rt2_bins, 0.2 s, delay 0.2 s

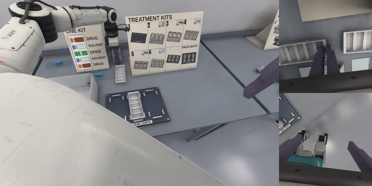R 345 -143 322, 0 0 -100, 0 -100 0, 128. L 558 478 22, 0 0 -100, -72 -69 0, 7. Base. Head 32 55. Camera 131 39 483, 49 31 -81, 53 -85 0

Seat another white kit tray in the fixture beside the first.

0 128 128 128 128 128 128 0 119 120 142 128 128 128 255 128 128 128 128 128
